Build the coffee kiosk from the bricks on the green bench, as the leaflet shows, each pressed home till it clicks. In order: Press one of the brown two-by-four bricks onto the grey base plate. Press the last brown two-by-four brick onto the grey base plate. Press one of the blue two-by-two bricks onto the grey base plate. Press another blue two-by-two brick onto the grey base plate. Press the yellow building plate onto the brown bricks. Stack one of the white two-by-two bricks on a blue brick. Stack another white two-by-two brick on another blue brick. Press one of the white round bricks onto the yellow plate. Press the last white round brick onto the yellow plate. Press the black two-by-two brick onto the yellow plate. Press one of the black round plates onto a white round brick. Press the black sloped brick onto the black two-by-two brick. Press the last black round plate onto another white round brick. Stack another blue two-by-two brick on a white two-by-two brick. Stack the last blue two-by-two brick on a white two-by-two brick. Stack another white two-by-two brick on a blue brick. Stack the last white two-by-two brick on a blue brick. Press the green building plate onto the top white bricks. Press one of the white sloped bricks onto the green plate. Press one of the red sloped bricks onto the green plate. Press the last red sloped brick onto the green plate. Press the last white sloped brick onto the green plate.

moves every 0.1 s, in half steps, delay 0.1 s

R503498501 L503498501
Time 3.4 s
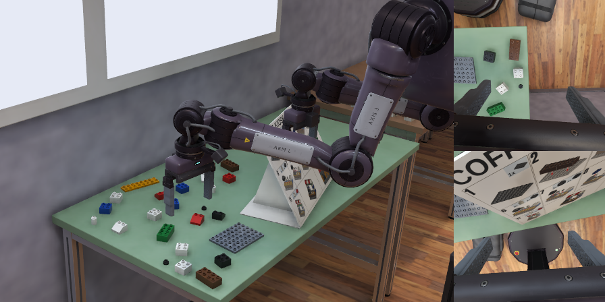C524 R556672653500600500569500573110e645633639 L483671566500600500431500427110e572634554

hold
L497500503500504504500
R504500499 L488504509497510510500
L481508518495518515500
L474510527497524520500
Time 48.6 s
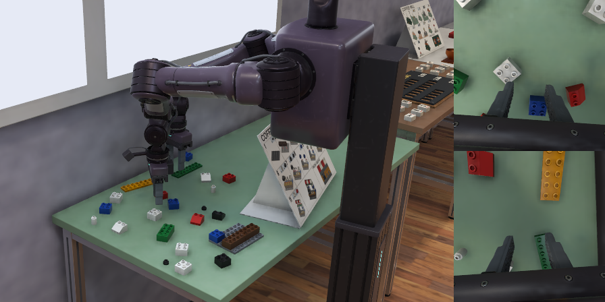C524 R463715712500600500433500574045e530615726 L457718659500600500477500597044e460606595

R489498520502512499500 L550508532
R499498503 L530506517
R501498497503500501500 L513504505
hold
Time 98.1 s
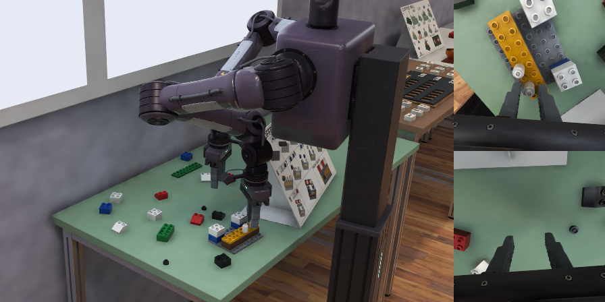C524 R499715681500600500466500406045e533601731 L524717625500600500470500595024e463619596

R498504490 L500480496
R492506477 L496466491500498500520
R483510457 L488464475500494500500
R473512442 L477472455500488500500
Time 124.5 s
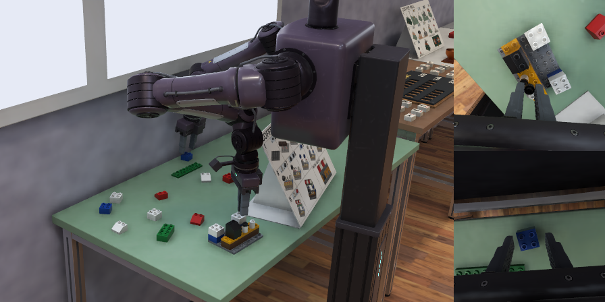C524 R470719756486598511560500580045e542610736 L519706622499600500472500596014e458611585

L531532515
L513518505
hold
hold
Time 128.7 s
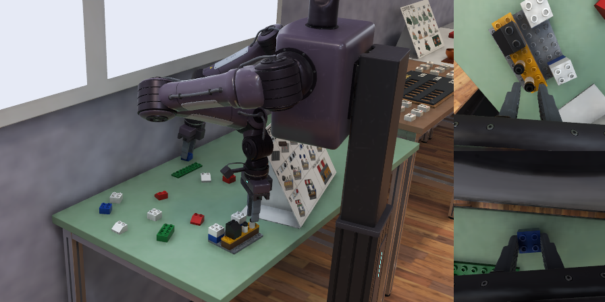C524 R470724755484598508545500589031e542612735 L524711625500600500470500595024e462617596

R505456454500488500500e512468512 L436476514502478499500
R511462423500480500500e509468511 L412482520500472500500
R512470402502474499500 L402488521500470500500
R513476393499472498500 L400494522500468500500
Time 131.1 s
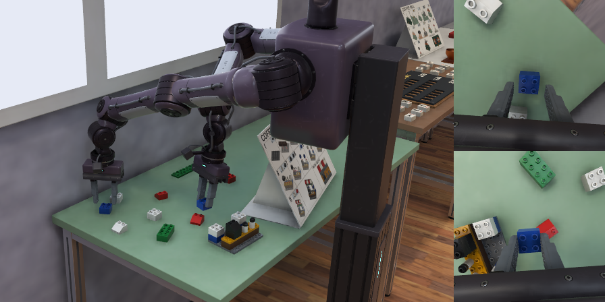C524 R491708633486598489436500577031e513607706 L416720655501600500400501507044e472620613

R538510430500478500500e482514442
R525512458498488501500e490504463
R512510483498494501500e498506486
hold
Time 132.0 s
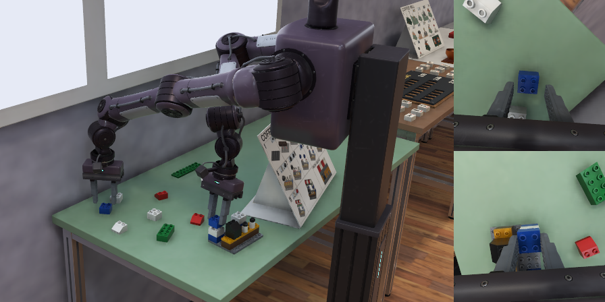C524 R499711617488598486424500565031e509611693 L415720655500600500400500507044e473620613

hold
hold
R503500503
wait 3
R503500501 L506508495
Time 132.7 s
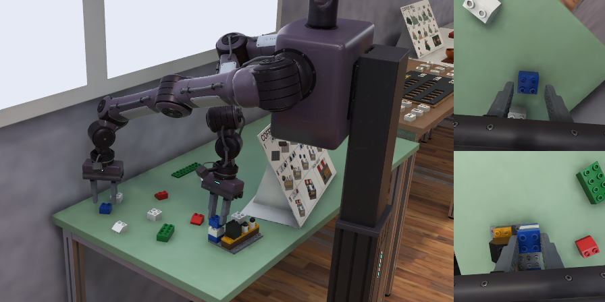C524 R499711617488598486424500565031e509611693 L415720655500600500400500507044e473620613

R503504501 L506518495
R501506502 L507520497
R501504502 L505516498500500500460
R503502501 L507508497500500500460
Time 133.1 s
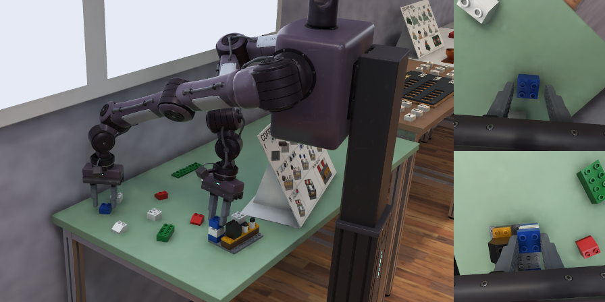C524 R499712618488598486424500565031e509611693 L415723654500600500400500507044e475623614

R502504499 L507500497501500502460
R502510499
R502516499
R502516499 L505498496500500500466
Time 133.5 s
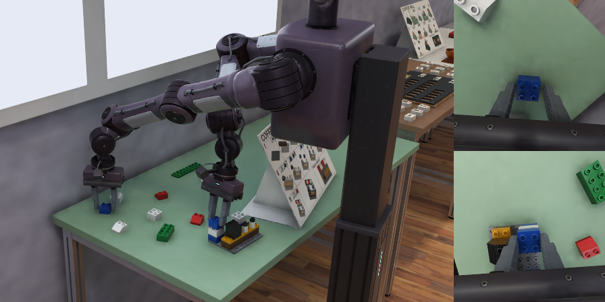C524 R499712618488598486424500565031e509612694 L415725655500600500400500507034e476624614

R502510499
hold
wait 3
R503504501
R503500501502500499510
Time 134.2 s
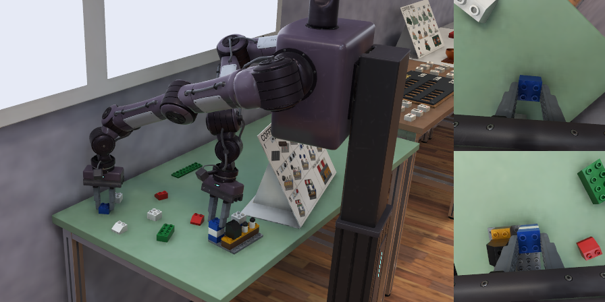C524 R499713618488598486424500565031e509612693 L415725655500600500400500507030e476625614

R503500501502500499506
hold
hold
hold
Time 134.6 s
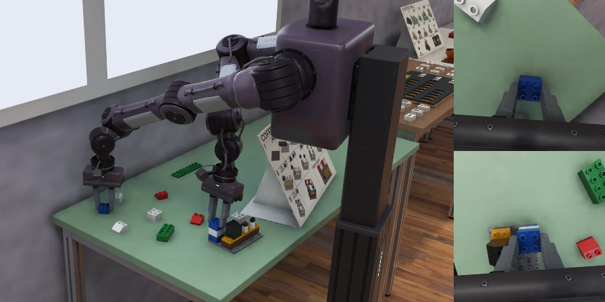C524 R499713618488598486424500565031e509612693 L415725655500600500400500507030e476625614

hold
hold
R502498499
R502494499
R502482499
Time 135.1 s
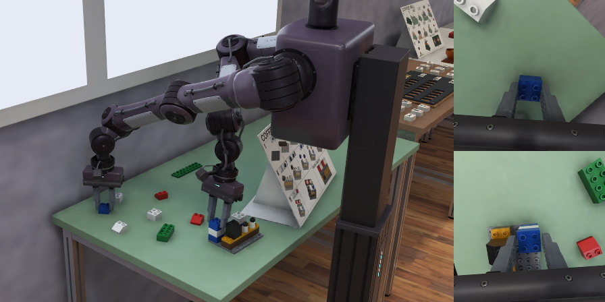C524 R499713618488598487424500565037e509612693 L415725655500600500400500507030e476625614

R502468504
R494466516500498500500
R487472534502498499508
R476482559504496498500
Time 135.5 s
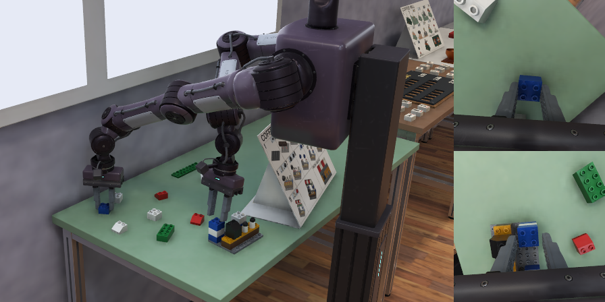C524 R499708619489598487424500565037e509609695 L415725655500600500400500507030e476625614

R471492581505494496500e519470555
R465500593505494496500e523468560
R464506594505494496500 L506496495e494494496
R464512594506494495500 L510482493e473470484
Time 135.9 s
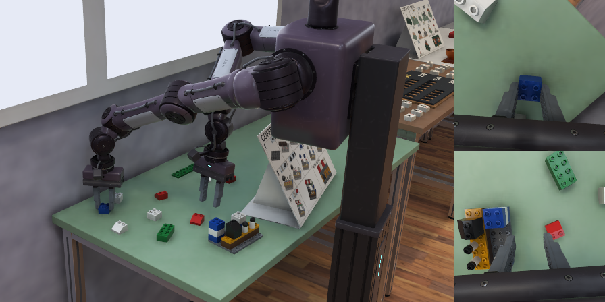C524 R493706635491599489422500562045e513603707 L415725655500600500400500507030e476624614

R463512592507494497500 L518466492e456450465
R467514587507496497500 L539460489499504498500e447442443
R469514582505496498500 L560464486499510498500e451452430
R468516583505494498500 L581470485499516498500e462472427
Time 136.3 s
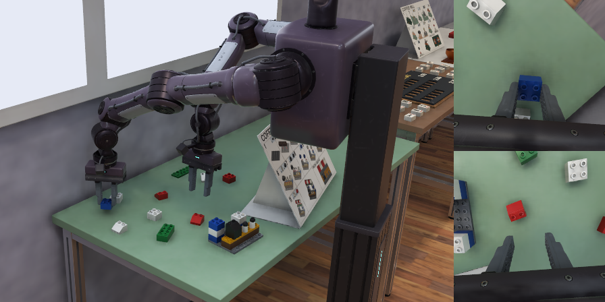C524 R485709656495600493419500559045e518600715 L419720654500600500400500508030e466614606

R466516588505494498500 L596474485500518500500e472480429
R465516593507494497500 L603478486500520500500e482486436
R465514593507494497500 L603480486499520498500e489488452
R471510575 L604484483499518498500e492490468
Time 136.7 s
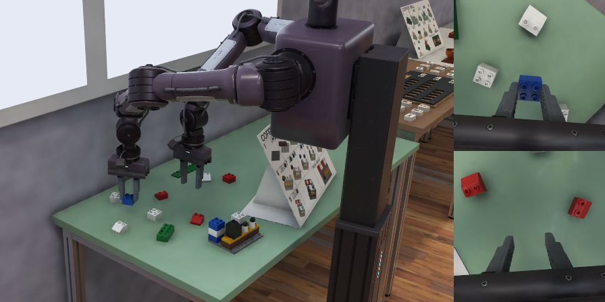C524 R478713676498600497416500555045e521598719 L437714650499600500402499520030e458608588

R479508551504498498500 L602486482499518498500e495494476
R493504527 L602488482499518498500e498498486
R499500507 L602490482499518498500e498498492
L602490482499518498500e500500500
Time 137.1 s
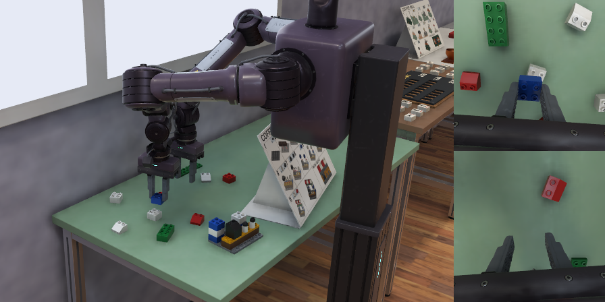C524 R473715688500600500415500553045e522598720 L459711646499600500406499534030e457606581

L603492484500518500500e501502506
L603494484500518500500
L600496483499520498500
L601496485499520498500e504502529
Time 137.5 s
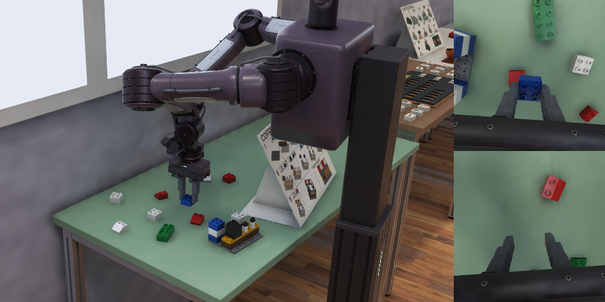C524 R473715688500600500415500553045e522599720 L481709642499600500411499546030e457606582

L600498483500518500500e508500541
L598502484500518500500e511512543
L596506485500516500500e514522544
L577508487500514500500
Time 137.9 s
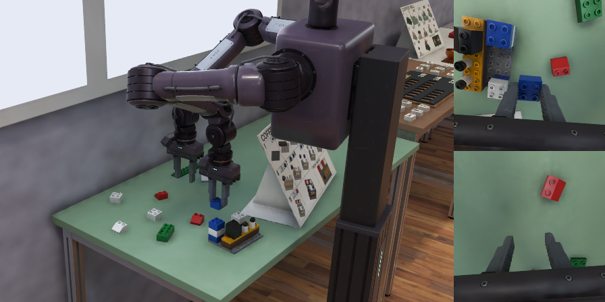C524 R473715688500600500415500553045e522598720 L503709638500600500419500559030e459608589

L552512489499510498500
L528510494
L510504498500502500500
L502500499
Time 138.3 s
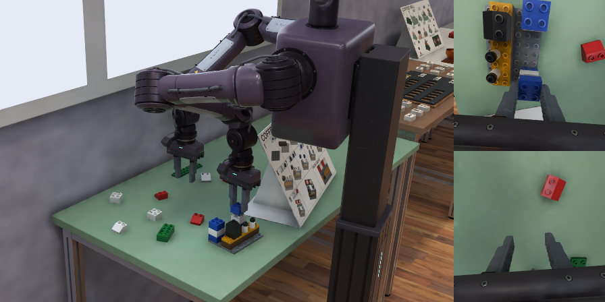C524 R473715688500600500415500553045e522598720 L515711636500600500424500565030e461612596

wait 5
R501498497
hold
hold
L502502499
L504506498
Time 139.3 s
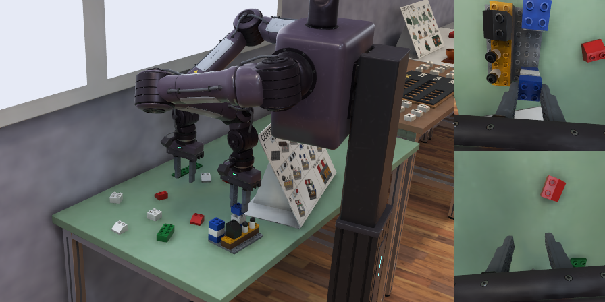C524 R473715688500600500415500553045e522598720 L515711636500600500424500565030e462612596

L504506498
L502504499
L502504499
L504504498
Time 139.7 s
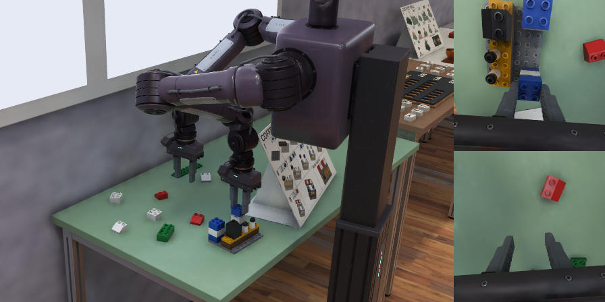C524 R473715688500600500415500553045e522598720 L515713636500600500424500565030e462613596

L501508497
L501516497
hold
hold
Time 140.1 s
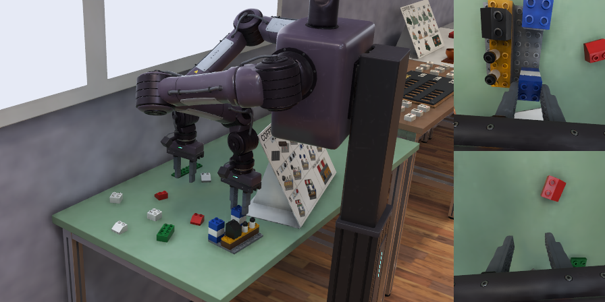C524 R473715688500600500415500553045e522598720 L515714636500600500424500565031e462614596

L502504499
L502500499500500500510
hold
hold
hold
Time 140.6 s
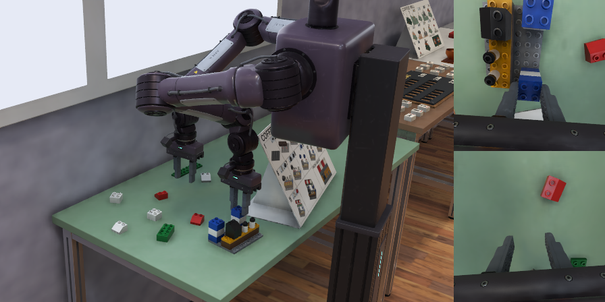C524 R473715688500600500415500553045e522598720 L515714636500600500424500565030e462614596

hold
hold
L501496497
L498480496
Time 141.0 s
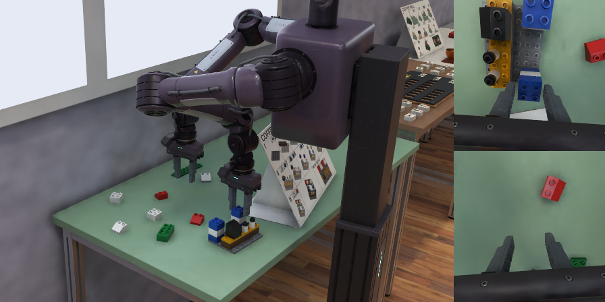C524 R473715688500600500415500553045e522598720 L515714636500600500424500565040e462614596

L494462496500502500500
L478460490500508500500
L458468484500514500497
L436476476500522500500
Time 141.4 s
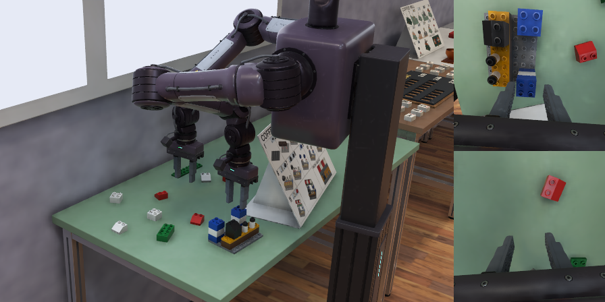C524 R473715688500600500415500553045e522598720 L511707635500600500427500568040e460609594

L420482469500526500500e482452427
L410486466500528500500
L407488465500530500500
L407490465500530500500
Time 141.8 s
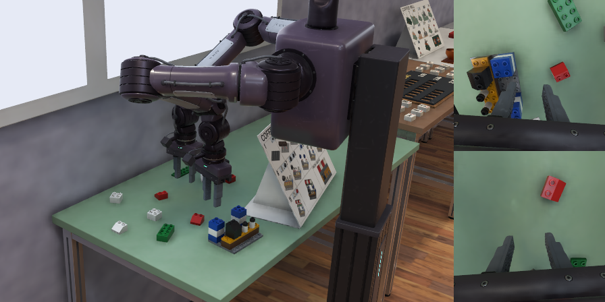C524 R473715688500600500415500553045e522598720 L493703629500600500442500581037e456600578

L407494465501530502500
R498500490 L409496465501532502500
R491502476 L407496465500532500500
R482502456 L407496465500530500500
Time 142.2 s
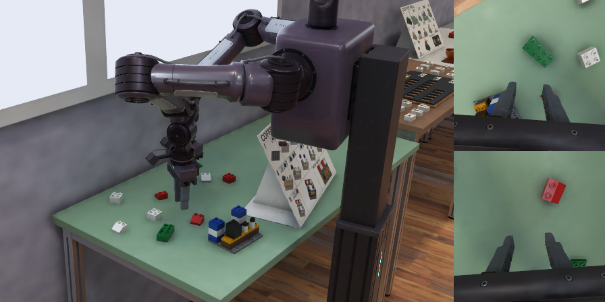C524 R472715686500600500415500553045e521599719 L472702622500600500463500593037e456594562

R473502436 L408498467501530502500e509498461
R468504420 L407500465499530503500e506502471
R464506411 L407500465498530501500
R460506408 L408500467500532500500
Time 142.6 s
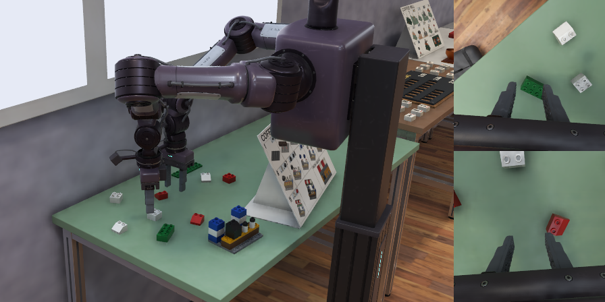C524 R465716672500600500415500553045e515602710 L451702615500600500485500599037e458593553

R462508412 L411500468500530500500
R465506419e474522411 L417498472501528502500e497506503
R472508429 L429498475499524503500e497512508
R480508452 L452498482498516501500
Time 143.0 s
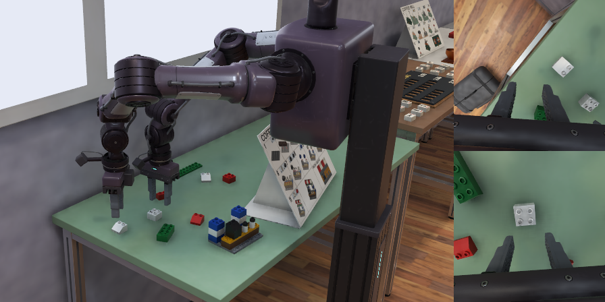C524 R456718653500600500415500553045e508607691 L431702608500600500507500600037e458592552

R489508472 L473498490500510500500
R498506490 L490496498501506502500
R502500499e501514493 L498496501
hold
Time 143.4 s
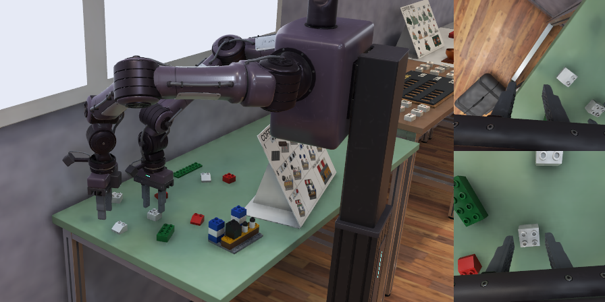C524 R453720647500600500415500553045e506610682 L425702606500600500514500599037e458593552

hold
hold
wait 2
R503498503 L505498502
hold
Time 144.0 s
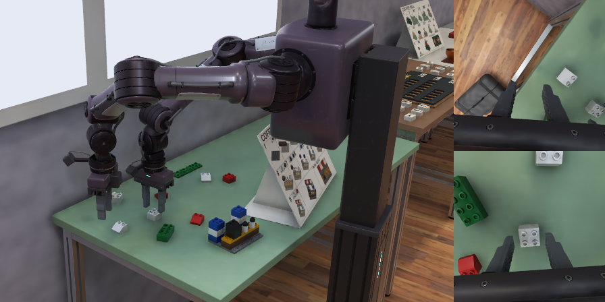C524 R453720647500600500415500553045e507611682 L425702606500600500514500599037e458593552

hold
hold
R505508502
R505520502
R505522502
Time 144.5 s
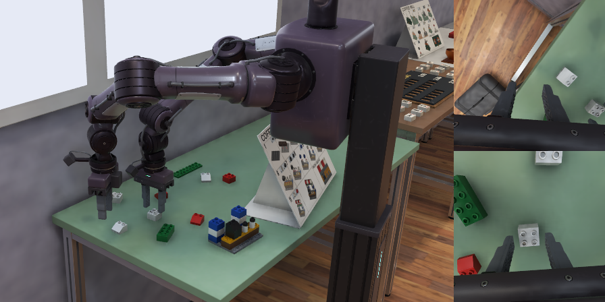C524 R453720647500600500415500553045e507612682 L425702607500600500514500599037e458593552

R503518501
R503510501
hold
hold
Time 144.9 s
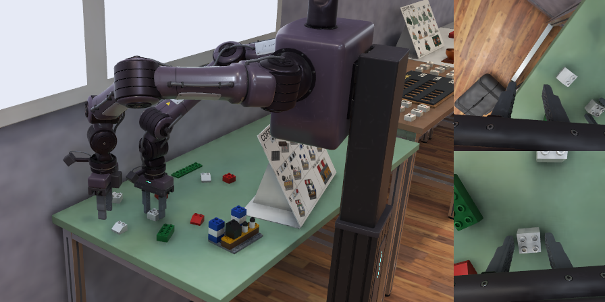C524 R453725647500600500415500553045e507615681 L425702607500600500514500599037e458593552

R503498503500500500460
R503498503500500500460
R504498500500500500460
R504498500
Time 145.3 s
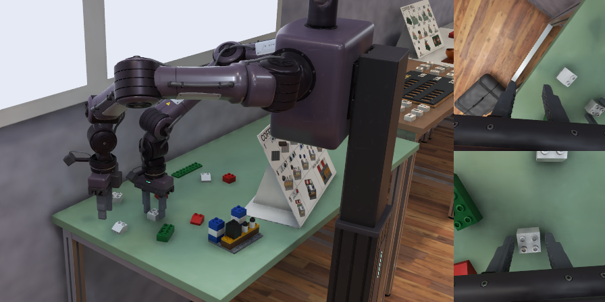C524 R453725647500600500415500553045e507615681 L425702607500600500514500599037e458593552

hold
R503498503500500500468
hold
hold
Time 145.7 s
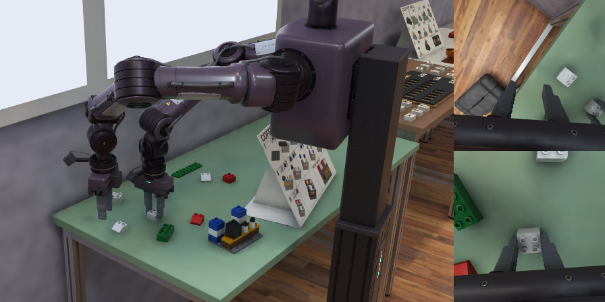C524 R453725648500600500415500553031e507615681 L425702607500600500514500599037e458593552

R508486498
R516462493
R532448483498502501500
R553448471498506501500
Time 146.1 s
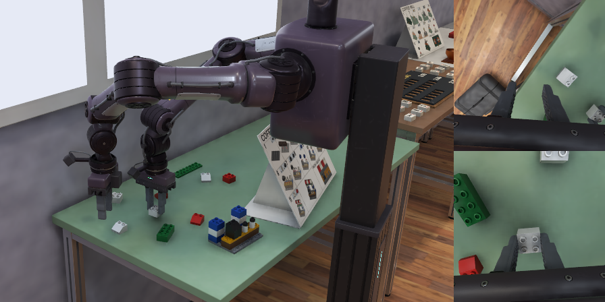C524 R455720646500600500415500553031e507612683 L425702607500600500514500599037e458593552

R570454461500506500500
R580458453502506499500
R586462448499508498500
R588466447499508498500
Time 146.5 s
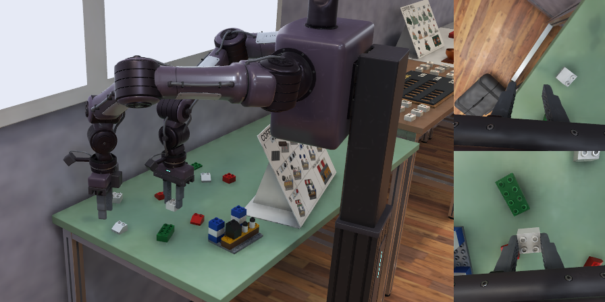C524 R470710637499600500418499557031e508607690 L425702607500600500514500599037e458593552

R589472449499508498500
R589478449500508500500e496504482
R583486451500508500500e495506476
R573496458500506500500e496510477
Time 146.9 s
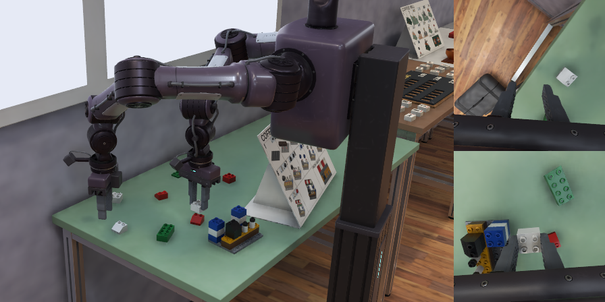C524 R489704624499600500422499562031e508607690 L425702607500600500514500599037e458593552

R558506467499504498500
R538512478
R522512490500502500500
R510506498
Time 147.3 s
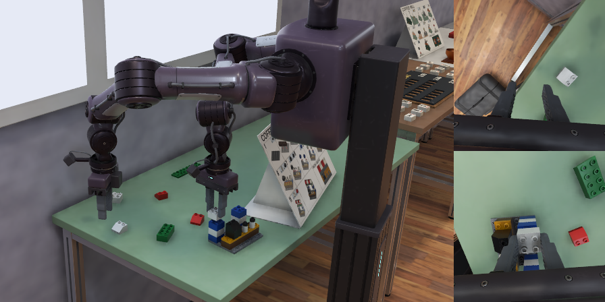C524 R499706618500600500424500565031e507610686 L425702606500600500514500599037e458593552

L503498501
hold
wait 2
R501502502
R501504502
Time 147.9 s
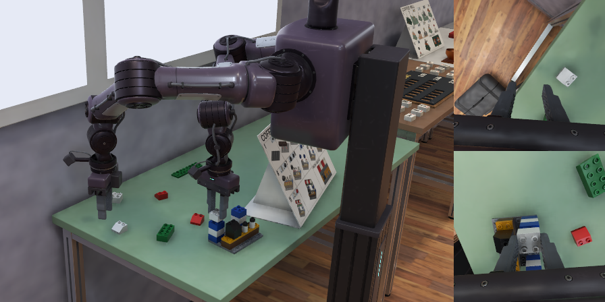C524 R499706618500600500424500565031e507611685 L425702607500600500514500599037e458593552

R503504501
R503504501
R503504501
R503504501
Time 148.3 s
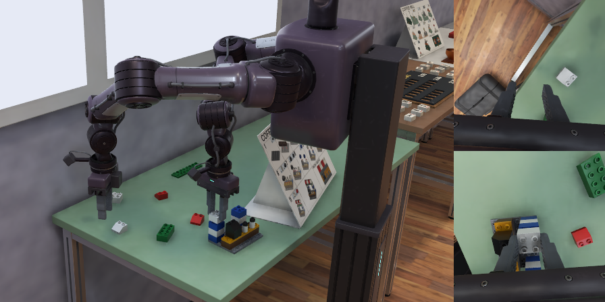C524 R499708618500600500424500565031e507611685 L425702607500600500514500599037e458593552

R503508501
R503514501
R503514501
hold
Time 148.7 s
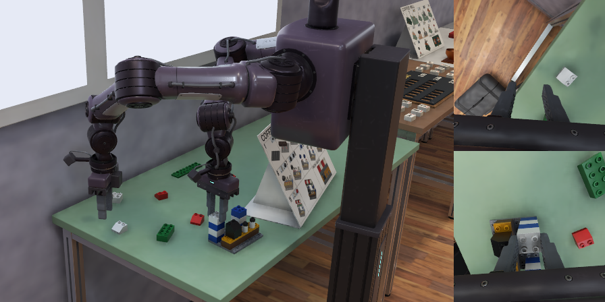C524 R499709618500600500424500565031e507612685 L425702607500600500513500599037e458593552

hold
R503504501
R503500501500500500510
R503498501
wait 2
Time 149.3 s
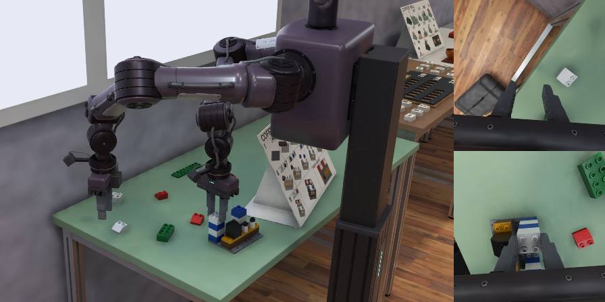C524 R499709618500600500424500565031e507612685 L425702607500600500514500599037e458593552

hold
hold
R503496501 L502498504
R503482501 L500502520
R502468504 L500508539499500503500
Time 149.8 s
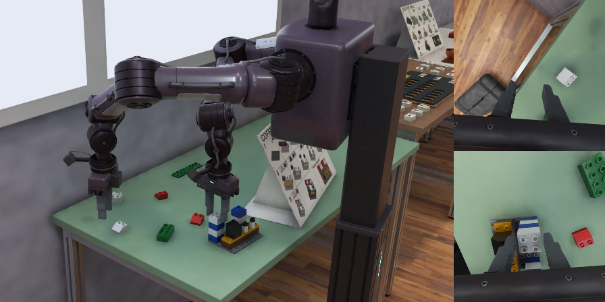C524 R499708618500600500424500565041e507612685 L425702607500600500514500599037e458593552

R498468521 L498514567501500506500
R493474543500500500504e502466532 L495518590502500508500
R485484568e509462558 L494522602500500509500
R478492591500498500500e519474575 L493524604500500509500
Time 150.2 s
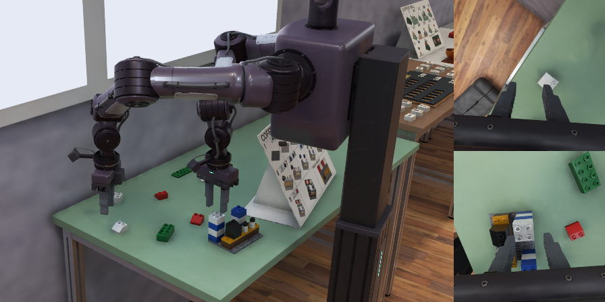C524 R498702622500600500424500565041e507607690 L424705620496600501513500599037e456596564

R476500601e527480584 L494526602502500508500
R477506603500498500500 L494526602502500508500
R476512601 L495526599502500510500
R476514601500498500500 L495526599502500510500
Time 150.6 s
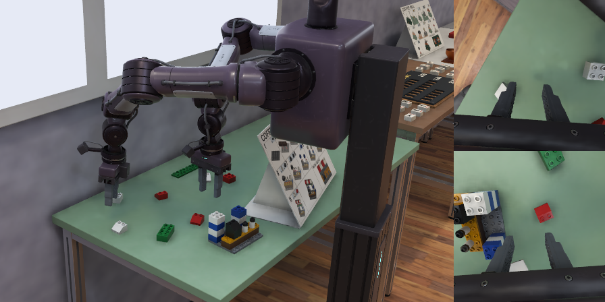C524 R493702643500600500423500564045e513602707 L423712643491600501513500599037e457603585

R474516602 L493524600502500508500
R475520604 L493522596500500509500
R475522604e535494543 L497516574502500508500
R476522601500498500500 L500510548
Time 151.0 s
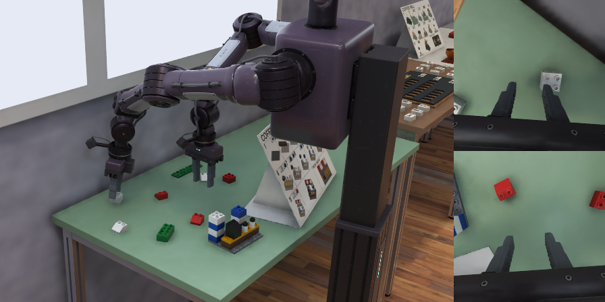C524 R488706666500600500423500563045e523601721 L421718665485599502513500599037e467613608

R473522600 L498504521502500504500
R473522600 L502498504
R475524599503498501500e518498516
R473522600
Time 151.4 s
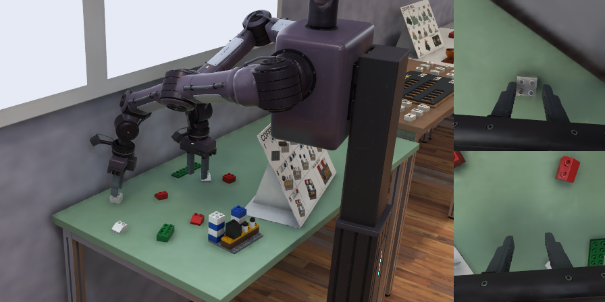C524 R482711689500600499422501563045e530600728 L421719673482598502513500599037e475618617

R471520601
R475520599
R475516599500498500500
R475514595
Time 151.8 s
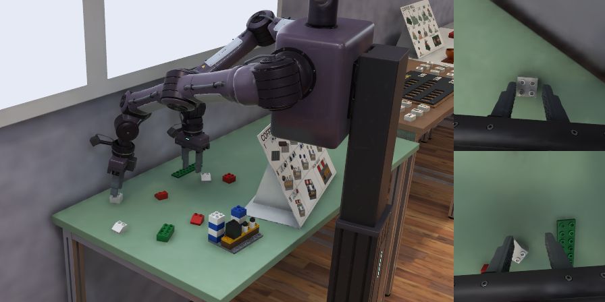C524 R477717712500600500421500562045e533601731 L421719673482598503513500599037e476618618

R480510573e498526495
R489506547
R495502522
R500498504
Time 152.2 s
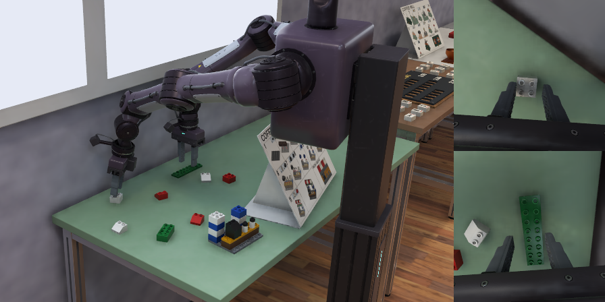C524 R473720729501600500421501561045e533605731 L421720673482598503513500599037e475618617

hold
hold
hold
hold
R500498496
